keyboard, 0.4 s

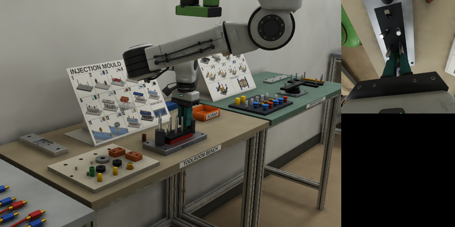R 61 498 1499, 0 100 0, -75 0 66, 15. Base. Camera 570, 1 30 96, 100 -2 0

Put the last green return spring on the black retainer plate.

> r2 s1 z11
